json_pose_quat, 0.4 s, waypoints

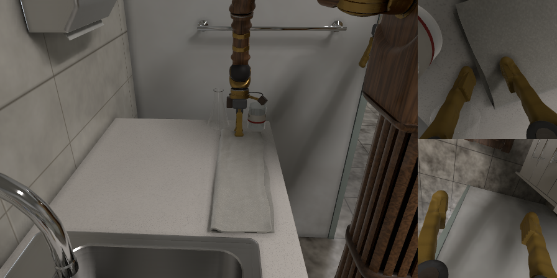R 362 23 256, -1 0 -100, 0 100 0, 100. L 323 479 20, -16 -1 -99, -99 0 16, 36. Camera -712 521 538, 88 6 -47, 6 -100 -1
{"right": {"position": [0.362, 0.023, 0.256], "rotation": [0.003, 0.000, -1.000, 0.001], "gripper": 0.100}, "left": {"position": [0.323, 0.479, 0.020], "rotation": [0.063, 0.705, -0.705, -0.054], "gripper": 0.036}}

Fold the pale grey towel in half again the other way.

{"right": {"position": [0.363, 0.023, 0.256]}, "left": {"position": [0.320, 0.479, 0.017], "rotation": [0.066, 0.705, -0.704, -0.054], "gripper": 0.025}}
